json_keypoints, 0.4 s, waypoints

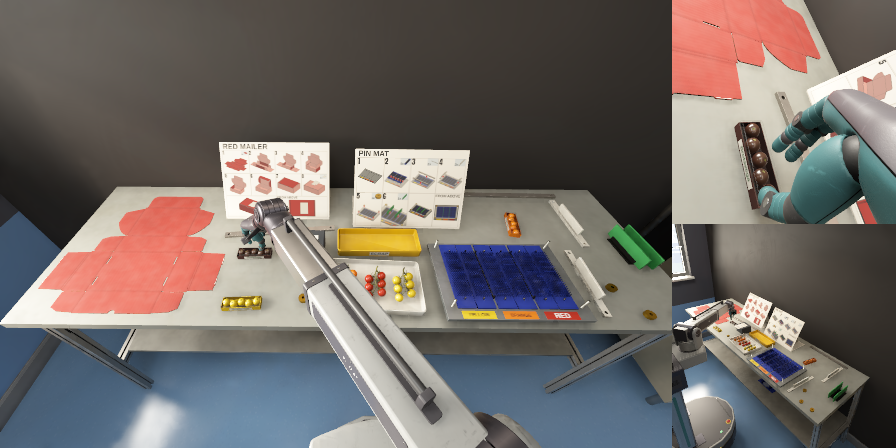R 639 451 111, 0 -1 -100, 65 76 -1, 34, tips 15 23 122, 23 72 123, 6 73 123, -9 31 78, -18 32 70. Base. Head 1 46. Camera 34 175 832, 70 2 -72, 3 -100 0
{"arm": {"points": [639.5, 451.8, 231.1, 621.8, 430.3, 111.3, 657.0, 471.3, 110.9], "thumb": [15.1, 23.3, 121.7], "index": [23.5, 72.2, 122.8], "middle": [6.1, 72.5, 123.0], "ring": [-8.7, 31.2, 78.2], "little": [-18.0, 31.8, 70.2]}, "base": [0.0, 0.0, 0.000], "head": [0.025, 0.800]}

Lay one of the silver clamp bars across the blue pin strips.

{"arm": {"points": [718.9, 489.8, 230.6, 693.7, 479.2, 110.6, 744.9, 499.5, 110.7], "thumb": [15.4, 22.9, 122.5], "index": [23.2, 72.3, 123.4], "middle": [6.9, 72.5, 122.6], "ring": [-8.7, 31.1, 77.7], "little": [-17.4, 32.0, 70.6]}, "base": [0.0, 0.1, 0.000], "head": [0.027, 0.800]}
